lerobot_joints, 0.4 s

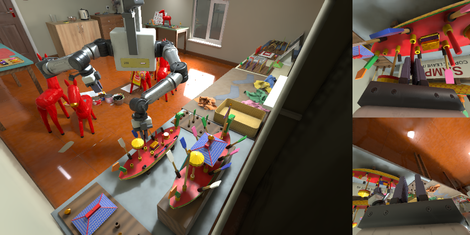R joints 80 42 -65 108 -79 100 150, 473 -158 1080, -13 24 -96, -99 -14 10, 20. L joints 87 15 -103 63 74 -70 74, 700 107 921, 32 12 -94, -34 94 0, 9. Torso joints 320. Base. Camera 1337 208 1552, -78 8 -62, 6 100 4
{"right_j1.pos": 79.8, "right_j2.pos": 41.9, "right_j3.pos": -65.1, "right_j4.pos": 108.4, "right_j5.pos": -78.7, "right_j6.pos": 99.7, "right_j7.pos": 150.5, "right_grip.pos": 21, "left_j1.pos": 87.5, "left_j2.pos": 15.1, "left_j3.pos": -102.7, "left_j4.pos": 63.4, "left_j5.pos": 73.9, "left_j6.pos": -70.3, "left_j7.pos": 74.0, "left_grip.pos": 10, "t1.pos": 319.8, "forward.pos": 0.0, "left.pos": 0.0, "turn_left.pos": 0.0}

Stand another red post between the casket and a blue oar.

{"right_j1.pos": 79.8, "right_j2.pos": 41.9, "right_j3.pos": -65.1, "right_j4.pos": 108.4, "right_j5.pos": -78.7, "right_j6.pos": 99.7, "right_j7.pos": 150.5, "right_grip.pos": 22, "left_j1.pos": 86.9, "left_j2.pos": 15.0, "left_j3.pos": -102.9, "left_j4.pos": 63.3, "left_j5.pos": 73.4, "left_j6.pos": -69.8, "left_j7.pos": 74.2, "left_grip.pos": 0, "t1.pos": 319.8, "forward.pos": 0.0, "left.pos": 0.1, "turn_left.pos": 0.0}
